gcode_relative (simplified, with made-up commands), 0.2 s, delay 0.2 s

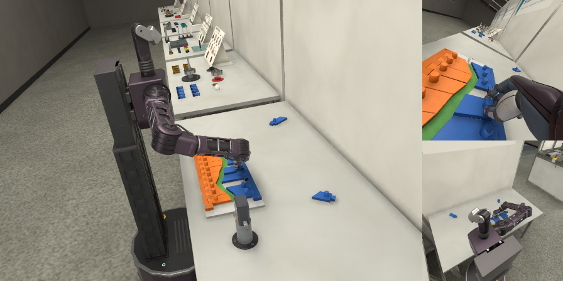R 340 -316 38, -12 22 -97, 39 91 16, 6, tips 14 31 104, 23 53 107, 4 46 104, -9 36 47, -18 32 46. Base. Camera 154 -1424 773, 8 88 -47, 98 -16 -13

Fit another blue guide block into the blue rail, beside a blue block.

G91 G1 X0.1 Y1.1 Z-1.0 A0.0 B0.0 C0.0 S0.0
